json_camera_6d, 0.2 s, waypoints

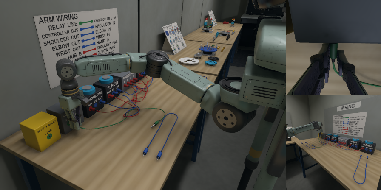R -282 123 830, 0 89 46, 46 -41 79, 12. Base. Camera 547, 0 -89 -46
{"arm": {"position": [-0.282, 0.123, 0.830], "rotation": [-0.890, -0.206, 0.408, 0.457, -0.408, 0.791], "gripper": 0.012}, "base": [0.000, 0.000, 0.000]}

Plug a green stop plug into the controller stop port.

{"arm": {"position": [-0.290, 0.121, 0.834], "rotation": [-0.889, -0.207, 0.408, 0.457, -0.408, 0.790], "gripper": 0.000}, "base": [0.000, 0.000, 0.000]}
